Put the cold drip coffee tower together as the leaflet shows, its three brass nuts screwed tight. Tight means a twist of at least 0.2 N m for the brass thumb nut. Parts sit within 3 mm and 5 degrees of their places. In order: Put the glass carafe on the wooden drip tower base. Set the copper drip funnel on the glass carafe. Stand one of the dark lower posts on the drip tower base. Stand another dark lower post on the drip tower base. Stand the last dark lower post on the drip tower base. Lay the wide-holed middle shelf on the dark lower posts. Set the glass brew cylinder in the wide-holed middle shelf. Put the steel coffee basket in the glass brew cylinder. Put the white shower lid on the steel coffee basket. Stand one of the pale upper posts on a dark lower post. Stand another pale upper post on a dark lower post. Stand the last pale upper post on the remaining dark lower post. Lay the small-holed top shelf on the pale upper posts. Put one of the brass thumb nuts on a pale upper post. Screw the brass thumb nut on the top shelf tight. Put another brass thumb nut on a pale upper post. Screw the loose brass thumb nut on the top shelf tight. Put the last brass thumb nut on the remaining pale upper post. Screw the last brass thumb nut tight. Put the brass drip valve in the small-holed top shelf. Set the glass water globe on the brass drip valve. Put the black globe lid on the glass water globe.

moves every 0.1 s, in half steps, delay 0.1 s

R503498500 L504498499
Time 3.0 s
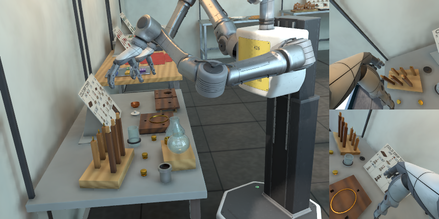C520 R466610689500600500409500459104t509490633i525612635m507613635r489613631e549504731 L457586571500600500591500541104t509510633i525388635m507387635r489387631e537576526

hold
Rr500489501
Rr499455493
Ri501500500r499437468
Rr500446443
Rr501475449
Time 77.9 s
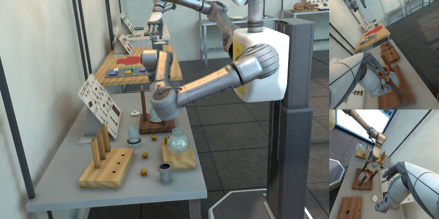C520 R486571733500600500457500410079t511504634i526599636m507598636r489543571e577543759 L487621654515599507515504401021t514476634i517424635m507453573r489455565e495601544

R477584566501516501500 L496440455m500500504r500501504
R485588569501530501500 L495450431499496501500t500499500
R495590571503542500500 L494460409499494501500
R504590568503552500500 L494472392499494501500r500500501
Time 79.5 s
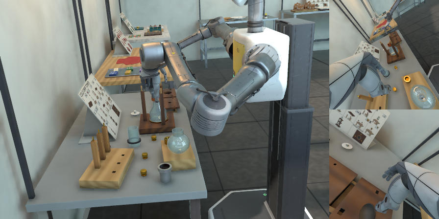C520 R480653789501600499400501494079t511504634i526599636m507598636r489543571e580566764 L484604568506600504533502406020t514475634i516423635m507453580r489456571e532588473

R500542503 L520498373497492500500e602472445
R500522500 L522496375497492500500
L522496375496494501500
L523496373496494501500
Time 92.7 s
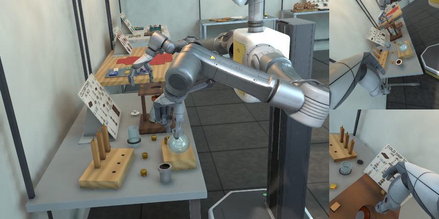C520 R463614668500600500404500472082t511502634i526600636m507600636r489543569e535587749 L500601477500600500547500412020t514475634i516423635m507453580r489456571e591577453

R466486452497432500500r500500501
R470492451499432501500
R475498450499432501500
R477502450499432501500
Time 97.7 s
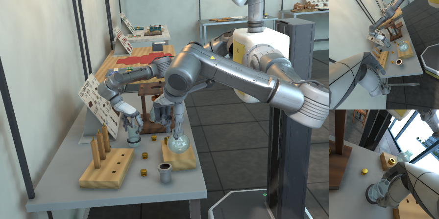C520 R451658616500600500588500452047t513517634i526580635m507580635r489543570e493600680 L500601477500600500547500412020t514475634i516423635m507453580r489456571e591577453

R503452503t502523496i499488498m500488497r500500497
R503458503t502523496r500500497
R503472500t502523496r500500497
Rt502523496r500501497
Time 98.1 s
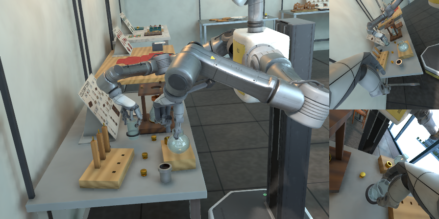C520 R451649616499600500588500452045t513518634i526579636m507579635r489544566e492596682 L500601477500600500547500412020t514475634i516423635m507453580r489456571e591577453

Rt502523496r500501497
Rt502524496r500501497
R504494504t502524496r500501498
R510474507500506500500t502523496e500486514
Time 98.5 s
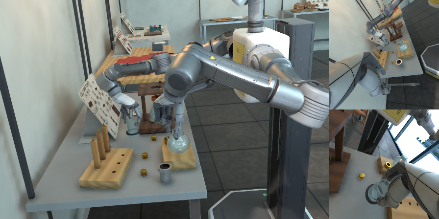C520 R451648616500600500588500452045t513518634i526579636m507579635r489545562e492595682 L500601477500600500547500412020t514475634i516423635m507453580r489456571e591577453

R517448512500512500500t502523495r500502499e501476533
R526424519500514500500t502523495e503472547
R533412524499514499500t502523495e506470553
R536398529499516499500t502523495e508460558
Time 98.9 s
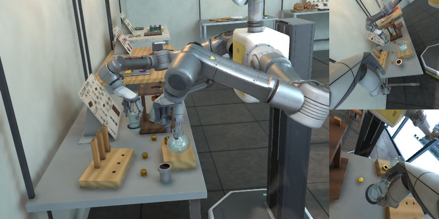C520 R454638618499600500584501446045t513518634i526579636m507579635r489547561e493591689 L500601477500600501547501412020t514475634i516423635m507453580r489456571e591577453

R539392535499518499500t502523495e511454561
R541390544499520499500t502523495e517452567
R544396552499520499500t502523496
R545404565499522499500t502523496
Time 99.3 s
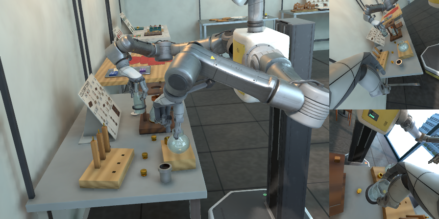C520 R462616625499600500576501436045t513518634i526579636m507579635r489547560e495582704 L500601477500600501547501412020t514475634i516423635m507453580r489456571e591577453

R545412576499526499500t502523496
R546428589499528499500t502523495
R545444600499530499500t502523495
R541464607499532499500t502523495e581470600
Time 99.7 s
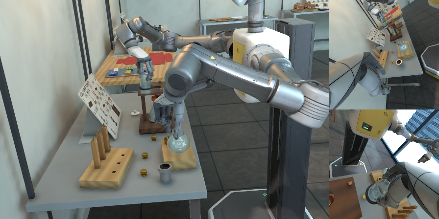C520 R472598640498600499563501422045t513518634i526579636m507579635r489547560e505573723 L500601477500600501547501412020t514475634i516423635m507453580r489456571e591577453

R535480610499534499500t502523496
R527496601499532499500t502523496
R519508587500530500500t502523496
R511518564500526500500t502523495
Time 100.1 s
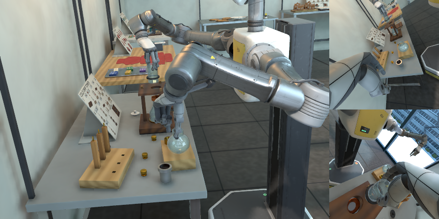C520 R479593663498600499543500409045t513518634i526579636m507579635r489547560e524568743 L500601478500600501547501412020t514475634i516423635m507453580r489456571e591577453

R506524544500520500500t502523495
R502530523t502523495
R503530509t502523496
R503520500500500500500t502523496
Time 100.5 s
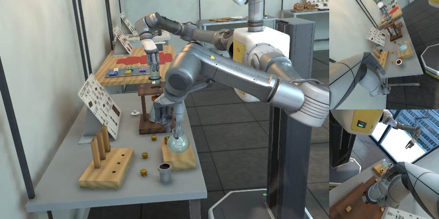C520 R480598673497600499529500404045t513518634i526579636m507579635r489547560e535568751 L500601478500600501547501412020t514475634i516423635m507453580r489456571e591577453

Rt503523496
Rt503523495
Rt503523495
Rt503523495
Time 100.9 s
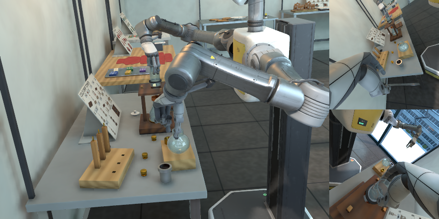C520 R481601673497600499529500404045t513518634i526579636m507579635r489547560e536569751 L500601478500600500547500412020t514475634i516423635m507453580r489456571e591577453

R501502501t503523496
R503508503t503523496
R504510502t503523496
R504510502t503523495m499488496
R503512500t503523495
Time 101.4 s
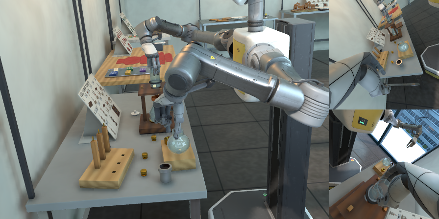C520 R481603673497600499529500404045t513518634i526579636m507579635r489547560e536570751 L500601478500600500547500412020t514475634i516423635m507453580r489456571e591577453

R501514501t503523495
R501518501t503523496
R501520501t503523496e503504503 Le499498499
R503520503t503523496
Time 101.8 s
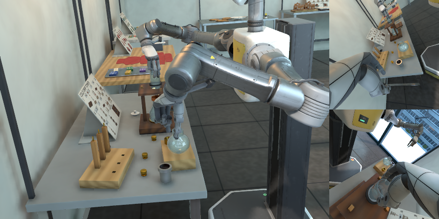C520 R481606673497600499529500404045t513518634i526579636m507579635r489547560e536571751 L500601478500600500547500412020t514475634i516423635m507453580r489456571e591577453

R503516503499500501500t503523496
Rt503523496
R503502500t503523496
Rt503524496
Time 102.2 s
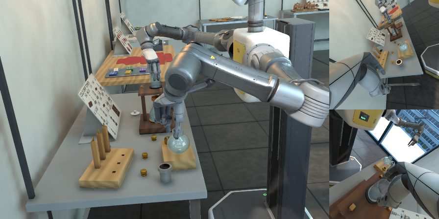C520 R481610673497600498529499404045t513518634i526579636m507579635r489547560e537572752 L500601478500600500547500412020t514475634i516423635m507453580r489456571e591576453

Rt503523496m500489497
Rt502518497i499491498m500492497
R501498501t501506499i499497499m500497499
R501496501t500499500i500501500m500501500
hold
R504496502i500501500m500501500
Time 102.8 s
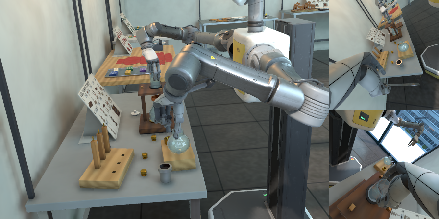C520 R481610673497600498529499404048t513516634i526580635m507580635r489547560e537572752 L500601478500600500547500412020t514475634i516423635m507453580r489456571e591577453

Rt500499500i500501500m500501500
R501494501t500498500i500503500m500503500
R501478501t499495500i500508500m500508500r500499503
R503460500t499493500i500510500m500510500r500499506
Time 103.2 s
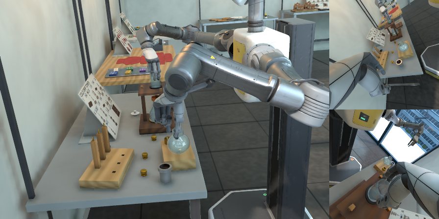C520 R481609673497600498529499404052t513514634i526583635m507582635r489547560e537572752 L500601478500600500547500412020t514475634i516423635m507453580r489456571e591576453

R503454494t499492500i500511500m500511500
R503458483501498499500t499496500r500499506
R504466463500494497500t500499500r500498505
R504476441499492499500r500498504
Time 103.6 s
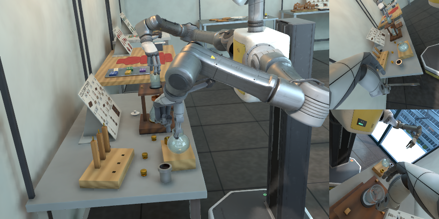C520 R481599670497600499530500405072t511506634i526595636m507594635r489545568e535569751 L500601478500600500547500412020t514475634i516423635m507453580r489456571e591576453

R507484417500492500500
R507490397500492500500e427506446
R507496383500490500500r500500501e420508433
R508502377500490500500e419512423
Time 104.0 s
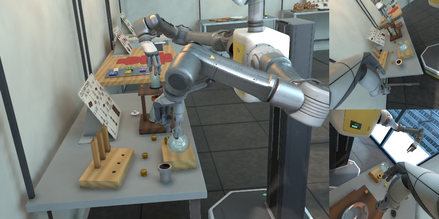C520 R482597651498600499536500407072t511507634i526595636m507595635r489543571e522570742 L500601478500600500547500412020t514475634i516423635m507453580r489456571e591576453

R509508373499490501500e422516412
R508512374499488501500e426518407
R508516374497486500500e431516398
R506518376497486500500
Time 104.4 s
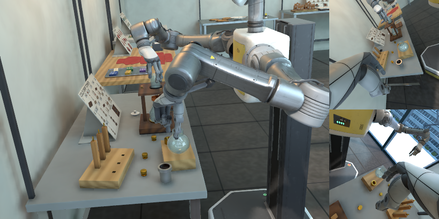C520 R483599623499600500544500410072t511507634i526595636m507595635r489544571e505572723 L500601477500600500547500412020t514475634i516423635m507453580r489456571e591577453

R505522377499486501500
R506528379499486501500
R506536379499486501500
R506542381499486501500
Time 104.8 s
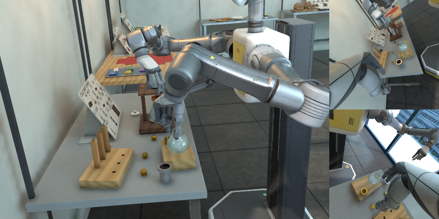C520 R483604596500600500554500416072t511507634i526595636m507595635r489544571e493575699 L500601477500600500547500412020t514475634i516423635m507453580r489456571e591577453

R507548383499486501500e481522383
R509552387499486501500e489520387
R512558390499486501500e497524387
R513562391497488500500e505526386
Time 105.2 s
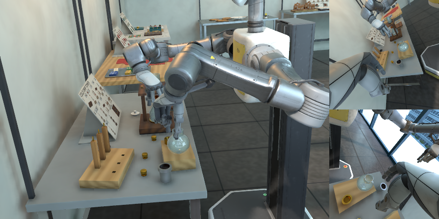C520 R485615570500600501562500422072t511507634i526595636m507595635r489544571e488579673 L500601477500600500547500412020t514475634i516423635m507453580r489456571e591576453

R513568394497490503500
R514574399497490503500
R515578406499490501500
R515582414499490501500
